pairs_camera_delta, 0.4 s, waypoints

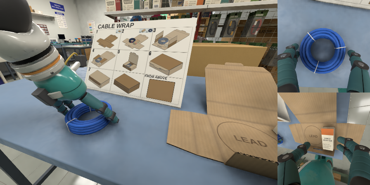R 366 -1 180, -35 82 46, 89 45 -13, 72, tips 0 -45 145, 12 44 147, -12 43 146. L -133 56 288, 12 64 76, 96 13 -26, 126, tips 0 75 145, 12 -74 146, -12 -74 146. Base. Head -25 27. Camera 1067, 0 -89 -46

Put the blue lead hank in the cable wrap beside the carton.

R: position x=+0 y=+0 z=+0 grip=+1 thumb thumb_x=+0 thumb_y=+0 thumb_z=+0 index index_x=+0 index_y=+0 index_z=+0 middle middle_x=+0 middle_y=+0 middle_z=+0 | L: position x=+0 y=-1 z=+0 rotation rx=+0.1 ry=+0.0 rz=+0.0 grip=-18 thumb thumb_x=+0 thumb_y=-13 thumb_z=+0 index index_x=+0 index_y=+13 index_z=+0 middle middle_x=+0 middle_y=+13 middle_z=+0 | base forward=+0 left=+0 turn_left=+0.0
